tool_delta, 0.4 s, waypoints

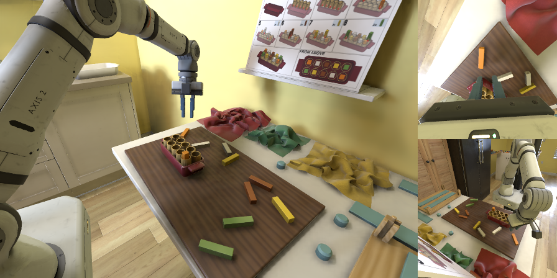R -78 292 684, -2 96 -29, 100 1 -7, 21. Camera 404, 1 51 86, 100 -1 0

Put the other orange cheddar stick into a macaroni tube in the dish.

R552490524506474515500
